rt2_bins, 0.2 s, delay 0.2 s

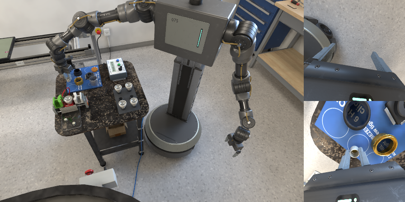R 375 -752 789, 0 0 -100, -22 98 0, 27. L 180 490 518, 0 0 -100, 77 64 0, 110. Base. Camera 968 245 1730, -57 -29 -77, -47 88 2

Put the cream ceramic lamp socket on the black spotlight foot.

0 127 128 137 128 128 128 255 128 128 128 128 128 128 0 128 128 128
